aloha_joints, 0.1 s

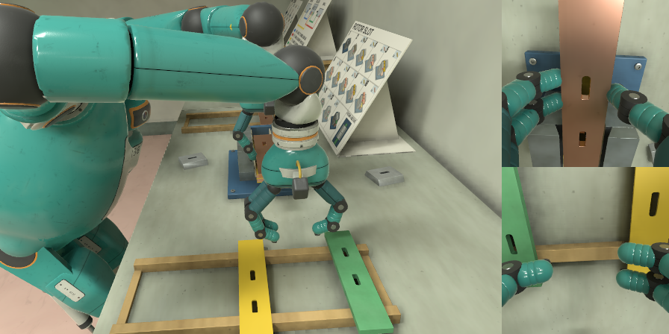R joints -36 113 53 100 -73 78 26, 424 -467 56, 0 0 -100, -99 11 0, 48, tips 0 -34 130, 12 32 131, -12 32 131. L joints 130 -6 -71 44 -85 96 -109, 423 -244 95, 0 3 -100, -99 11 0, 34, tips 0 26 145, 12 -25 146, -12 -25 147. Torso joints 402. Base. Camera 305 -941 401, 11 90 -43, 99 -15 -5
[2.275, -0.098, -1.234, 0.770, -1.477, 1.681, -1.894, 0.27, 0.000, 0.026, 0.145, 0.012, -0.025, 0.146, -0.012, -0.025, 0.147, -0.625, 1.970, 0.926, 1.746, -1.280, 1.363, 0.448, 0.38, 0.000, -0.034, 0.130, 0.012, 0.032, 0.131, -0.012, 0.032, 0.131, 0.402, 0.000, 0.000, 0.000]

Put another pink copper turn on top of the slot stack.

[2.266, -0.100, -1.240, 0.775, -1.481, 1.673, -1.892, 0.15, 0.000, -0.001, 0.135, 0.012, -0.003, 0.138, -0.012, -0.003, 0.139, -0.625, 1.969, 0.926, 1.747, -1.281, 1.363, 0.448, 0.39, 0.000, -0.034, 0.130, 0.012, 0.033, 0.131, -0.012, 0.032, 0.131, 0.402, 0.000, 0.000, 0.000]
